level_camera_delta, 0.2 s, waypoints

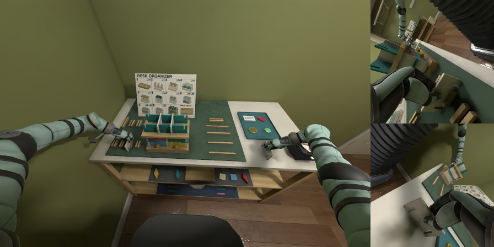R 462 595 376, -12 97 20, -99 -13 4, 1, tips 12 32 104, 17 45 105, 3 45 106. L -332 584 426, 7 97 21, -99 5 11, 1, tips 14 -32 104, 18 -46 105, 4 -45 106. Base. Camera 1442, 0 72 69, 100 0 0

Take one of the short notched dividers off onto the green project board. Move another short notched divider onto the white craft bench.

R500500500500500500502t500499500i500501500m500501500 L500500500500500500502t500501500i500499500m500498500 B500500500
